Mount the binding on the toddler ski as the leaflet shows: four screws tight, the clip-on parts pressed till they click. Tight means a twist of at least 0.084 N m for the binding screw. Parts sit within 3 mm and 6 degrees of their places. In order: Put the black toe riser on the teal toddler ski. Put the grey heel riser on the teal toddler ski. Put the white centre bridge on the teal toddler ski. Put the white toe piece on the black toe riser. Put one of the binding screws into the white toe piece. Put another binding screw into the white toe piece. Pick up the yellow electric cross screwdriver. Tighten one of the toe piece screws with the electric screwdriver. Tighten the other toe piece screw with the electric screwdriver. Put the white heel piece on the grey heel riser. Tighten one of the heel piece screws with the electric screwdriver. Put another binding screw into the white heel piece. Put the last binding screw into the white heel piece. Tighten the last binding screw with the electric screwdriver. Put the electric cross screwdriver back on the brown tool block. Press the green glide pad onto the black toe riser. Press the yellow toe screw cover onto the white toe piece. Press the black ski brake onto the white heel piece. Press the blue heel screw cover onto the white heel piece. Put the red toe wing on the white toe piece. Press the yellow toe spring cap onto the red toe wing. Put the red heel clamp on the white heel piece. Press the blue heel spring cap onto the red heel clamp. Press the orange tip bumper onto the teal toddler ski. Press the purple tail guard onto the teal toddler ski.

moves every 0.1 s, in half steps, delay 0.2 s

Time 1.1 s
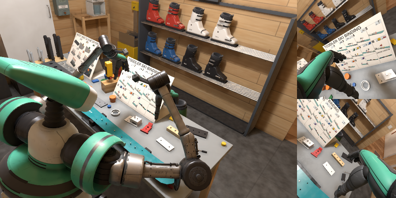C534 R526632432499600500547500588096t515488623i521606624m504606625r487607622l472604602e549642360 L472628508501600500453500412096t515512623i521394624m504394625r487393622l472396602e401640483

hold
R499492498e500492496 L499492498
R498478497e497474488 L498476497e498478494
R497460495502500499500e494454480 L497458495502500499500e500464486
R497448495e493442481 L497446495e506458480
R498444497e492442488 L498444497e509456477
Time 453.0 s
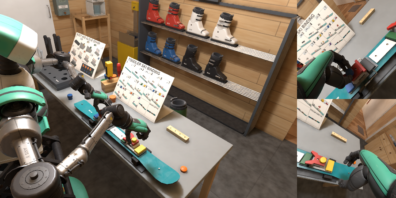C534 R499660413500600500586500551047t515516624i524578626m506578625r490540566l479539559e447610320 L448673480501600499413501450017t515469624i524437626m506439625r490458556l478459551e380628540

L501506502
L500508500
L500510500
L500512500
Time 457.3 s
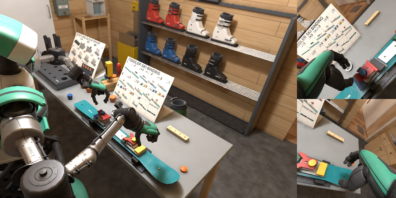C534 R512663412499600499586501551046t515516624i524577626m506577625r490540566l479539559e451610323 L444662490501600500413501450034t515478624i524429625m506429626r490460566l479461559e373623544

R599546492 L461498598
R599548492 L461496598
R597546493501502497500t500501500i500499500m500499500 L462496600501500502500
R597546493 L462498600
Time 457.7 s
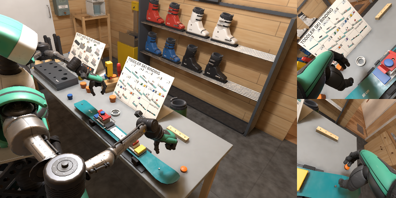C534 R532673411499600500586501551046t515517624i524577626m506577625r490540566l479539559e459613330 L436661510501600499413501450034t515478624i524429625m506429626r490460566l479461559e349618549

R594550492 L461498598
R578558493 L462498593
R556566495e523520547 L466498585
R531560497 L476498563
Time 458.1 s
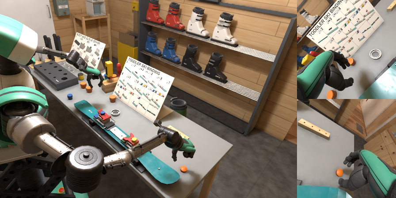C534 R551683409499600500586501550044t515517624i524576626m506576625r490540566l479539559e467617341 L428661530500600500413500450034t515478624i524429625m506429626r490460566l479461559e328613546

R513542499 L484498541
R503524498 L491498520
hold
hold
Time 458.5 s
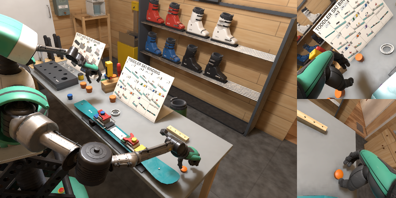C534 R557694409499600500586501550044t515517624i524576626m506576625r490540566l479539559e471621349 L424660542500600500413500450034t515478624i524429625m506429626r490460566l479461559e318609542

L500500500
R498500501
R496500500500502500500
R490500499
R490500499
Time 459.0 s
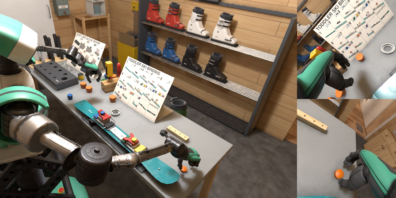C534 R557695409500600500587500550044t515517624i524576626m506576625r490540566l479539559e471621349 L424660543500600500413500450034t515478624i524429625m506429626r490460566l479461559e318609542

R494506499
R499510498
R500512500
R500512500
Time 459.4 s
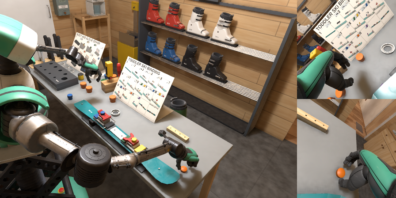C534 R555696408500600500587500549044t515517624i524576626m506576625r490540566l479539559e470621348 L424660543500600500413500450034t515478624i524429625m506429626r490460566l479461559e318609542

R500512500
R498510501
R498510501
R500510500
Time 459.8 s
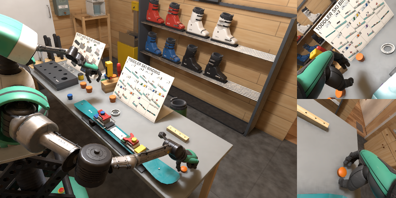C534 R555698408500600500587500549044t515517624i524576626m506576625r490540566l479539559e470622348 L424660543500600500413500450034t515478624i524429625m506429626r490460566l479461559e318609542

R500508500
R500506500
R500506500
R500506500
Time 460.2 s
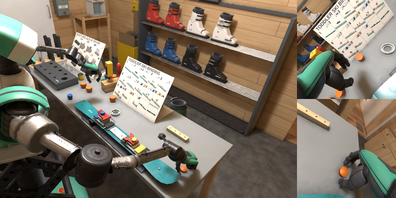C534 R555700409500600500587500549044t515517624i524576626m506576625r490540566l479539559e470623349 L424660543500600500413500450034t515478624i524429625m506429626r490460566l479461559e318609542

R500504500
R500506500
R500508500
R500500500t499500500
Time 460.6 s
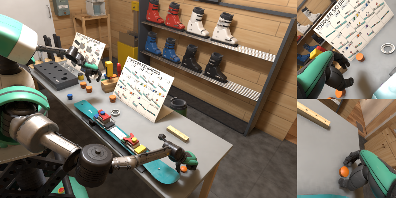C534 R555701409500600500587500549044t515517624i524576626m506576625r490540566l479539559e470623350 L424660543500600500413500450034t515478624i524429625m506429626r490460566l479461559e318609542

hold
hold
hold
R499500498
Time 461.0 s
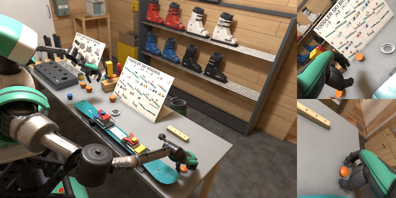C534 R556701409500600500587500549044t515517624i524576626m506576625r490540566l479539559e470624350 L424660543500600500413500450034t515478624i524429625m506429626r490460566l479461559e318609542

hold
hold
R501498497
R501496497t500504500i500496500m500496500
R499496498t500509500i500490500m500491500
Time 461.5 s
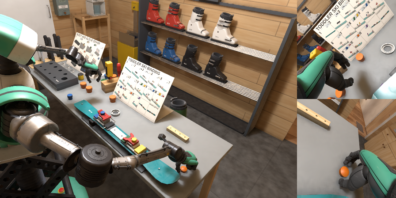C534 R555701409500600500587500549044t515517624i524576626m506576625r490540566l479539559e470623350 L424660543500600500413500450034t515478624i524429625m506429626r490460566l479461559e318609542

Rt500512500i500487500m500488500
R500498500t500511500i500492500m500489500
Rt500499500i500499500m500494500
Rt501506498i499496498m500498498r500500499
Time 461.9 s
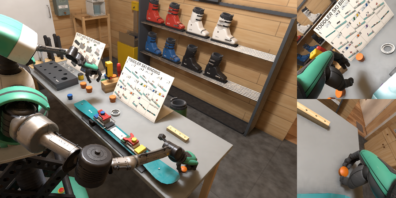C534 R555701408500600500587500549027t515525625i524567626m506567626r490540566l479539559e470623349 L424660543500600500413500450034t515478624i524429625m506429626r490460566l479461559e318609542

Rt502514496i499492498m500496497r500500497l500501498
Rt502517495m500496497l501500497
Rt501515496m500495498r500500497l501500497
Rt501515497i499491498m500493498r500500497l501500498
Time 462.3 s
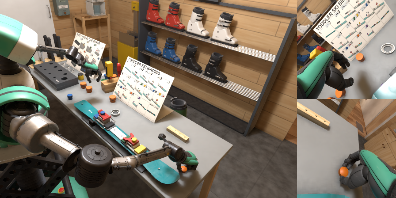C534 R556700408500600500587500549025t515525624i524566626m506565625r490540564l479539558e470623349 L424660543500600500413500450034t515478624i524429625m506429626r490460566l479461559e318609542

Rt501514497i498490497r500500497l500500498
Rt501515496r500500497l500500498
Rt502516496r500500497l500500498
R500496500t502517495l500501498
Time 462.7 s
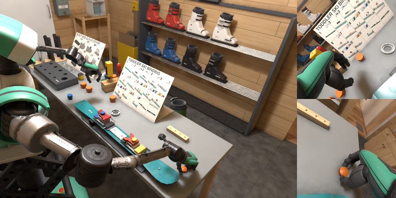C534 R555700408500600500587500549025t515526624i524566626m506565625r490540561l479539555e470623349 L424660543500600500413500450034t515478624i524429625m506429626r490460566l479461559e318609542

R500484500i499490497m500493497r500501497l500501498
R499468498t502518495
R497446499m500492497l500501499
R487432499r499501499l500501499
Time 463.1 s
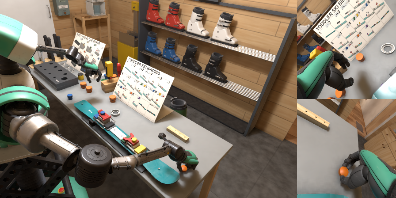C534 R556698408500600500587500549025t515526624i524566626m506565625r490541558l479540552e470623349 L424660543500600500413500450034t515478624i524429625m506429626r490460566l479461559e318609542

R459440491t502519495
R428458484t502520495i498489497r499501499l500501499
R408478478t502520494m499491497r500502499
R402490477
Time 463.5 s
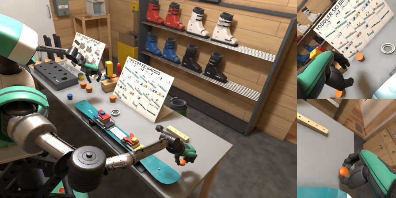C534 R550687407500600500587500549025t515526624i524566626m507565625r490542556l478541551e468619343 L424660543500600500413500450034t515478624i524429625m506429626r490460566l479461559e318609542

R406498479
R419502485
R446512489
R472522494
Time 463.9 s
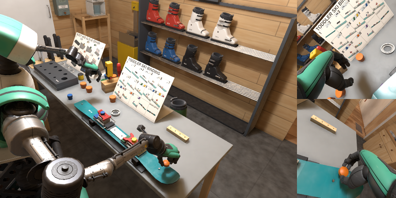C534 R531684403501600500587499549024t515526624i524566626m506565625r490543556l478542551e457615329 L424660542500600500413500450034t515478624i524429625m506429626r490460566l479461559e318609542

hold
R497506499
hold
hold
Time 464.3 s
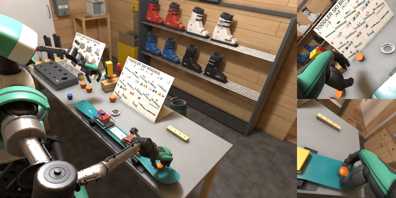C534 R526687401500600500587500549024t515526624i524566626m506565625r490543556l478542551e453614325 L424660543500600500413500450034t515478624i524429625m506429626r490460566l479461559e318609542

R498502501
R500506500
R500510500
R499512498
R499512498
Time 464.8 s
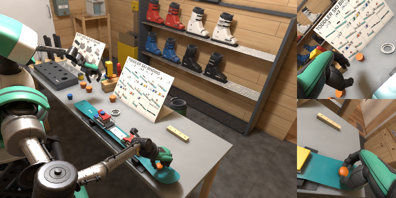C534 R525688401500600500587500549024t515526624i524566626m506565625r490543556l478542551e453614325 L424660543500600500413500450034t515478624i524429625m506429626r490460566l479461559e318609542

R500510500
R501508502
R500508500
R500508500
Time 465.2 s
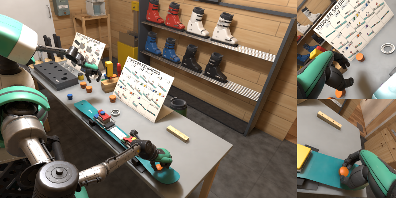C534 R525690401500600500587500549024t515526624i524566626m506565625r490543556l478542551e454615326 L424660542500600500413500450034t515478624i524429625m506429626r490460566l479461559e318609542

R499506498
R499508498
R499510498500500500500
R500512500
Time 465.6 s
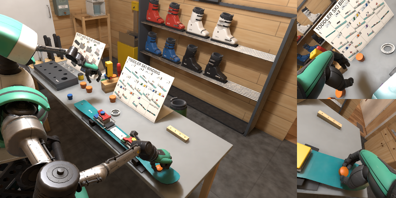C534 R525691401500600500587500549024t515526624i524566626m506565625r490543556l478542551e454615326 L424660542500600500413500450034t515478624i524429625m506429626r490460566l479461559e318609542

R500500500
hold
hold
hold
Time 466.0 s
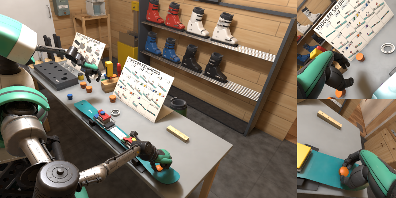C534 R525691401500600500587500549024t515526624i524566626m506565625r490543556l478542551e454615326 L423660543500600500413500450034t515478624i524429625m506429626r490460566l479461559e318609542

hold
hold
R499500498
hold
hold
R499498498
R500496500i498488496
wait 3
R499494498
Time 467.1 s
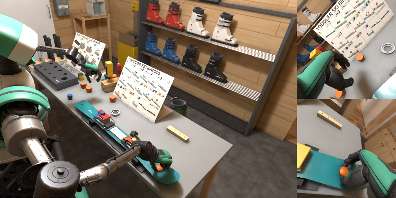C534 R525691401500600500587500549024t515526624i524566626m506565625r490543556l478542551e454615326 L424660543500600500413500450034t515478624i524429625m506429626r490460566l479461559e318609542

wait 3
R500498500
R500500500t502515496i499491497m500494497
R500500500t501505499i500497499m500498499
Rt500499500i500501500m500501500
Rt500499500i500501500m500501500
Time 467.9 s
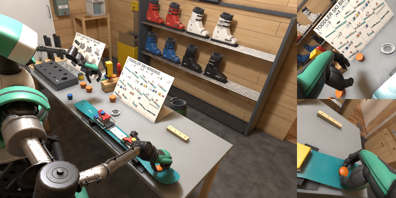C534 R525691401500600500587500549025t515525624i524566625m506565625r490543556l478542551e454615326 L424660543500600500413500450034t515478624i524429625m506429626r490460566l479461559e318609542

Rt500499500i499502500m500502500
Rt500498500i500503500m500503500
Rt500495500i500507500m500507500r500499501l500499501
Rt500494500m500507500r500499502
Rt500497500r500498506l501498505
Rr500499504l501499504
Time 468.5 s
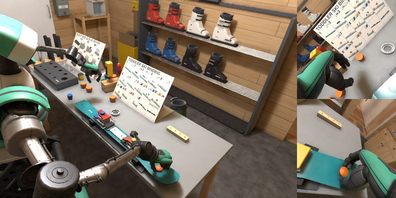C534 R525691401500600500587500549033t515522624i524570626m506570625r490543556l478542551e454615326 L424660543500600500413500450034t515478624i524429625m506429626r490460566l479461559e318609542

Rr500499507l501499506
R500490500r500499505
R498480501r500499503l500499503
R498474501r500500502
